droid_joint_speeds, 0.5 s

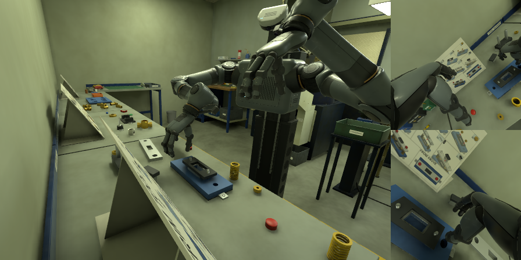R joints 65 43 -73 107 37 -82 87, 602 -25 945, 0 -1 -100, 99 -10 0, 53, tips 17 11 124, 27 81 125, 6 80 125, -13 40 66. L joints 44 63 -9 119 70 -98 31, 558 253 1183, 0 1 -100, -97 25 0, 96, tips 17 13 122, 29 -106 123, 6 -107 125, -18 -107 121. Torso joints 659. Base. Camera 998 480 1232, -65 -69 -31, -73 68 2

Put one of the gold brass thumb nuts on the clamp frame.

[-0.23, 0.65, 0.14, 0.01, 0.18, 0.63, -0.58, 0.55, 0.000, 0.007, -0.001, -0.001, -0.011, 0.000, 0.000, -0.012, 0.000, 0.000, 0.000, 0.000, 0.00, 0.00, 0.00, 0.00, 0.00, 0.00, 0.00, 0.00, 0.000, 0.000, 0.000, 0.000, 0.000, 0.000, 0.000, 0.000, 0.000, 0.000, 0.000, 0.000, 0.000, 0.000, 0.000, 0.000]
